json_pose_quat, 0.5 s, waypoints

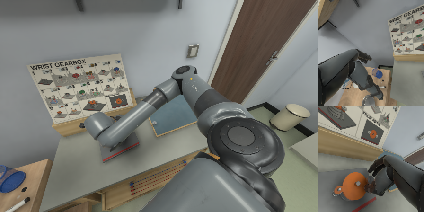R 490 -100 95, 1 0 -100, 60 -80 0, 37, tips 17 20 123, 26 74 124, 6 73 124, -13 40 64. L 480 218 432, 0 0 -100, -92 -40 0, 96, tips 17 13 122, 29 -106 123, 6 -107 125, -18 -107 121. Base. Head -38 45. Camera 114 -50 598, 55 -44 -71, -62 -78 0
{"right": {"position": [0.490, -0.100, 0.095], "rotation": [0.001, 0.949, 0.317, 0.004], "gripper": 0.037, "thumb": [0.017, 0.020, 0.123], "index": [0.026, 0.074, 0.124], "middle": [0.006, 0.073, 0.124], "ring": [-0.013, 0.040, 0.064]}, "left": {"position": [0.480, 0.218, 0.432], "rotation": [0.001, 0.835, -0.550, -0.001], "gripper": 0.096, "thumb": [0.017, 0.013, 0.122], "index": [0.029, -0.106, 0.123], "middle": [0.006, -0.107, 0.125], "ring": [-0.018, -0.107, 0.121]}, "base": [0.000, 0.000, 0.000], "head": [-0.671, 0.786]}

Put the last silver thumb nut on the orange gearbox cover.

{"right": {"position": [0.490, -0.100, 0.108], "rotation": [0.001, 0.947, 0.321, 0.004], "gripper": 0.036, "thumb": [0.017, 0.021, 0.123], "index": [0.026, 0.073, 0.124], "ring": [-0.013, 0.040, 0.066]}, "left": {"rotation": [0.001, 0.835, -0.551, -0.001]}}
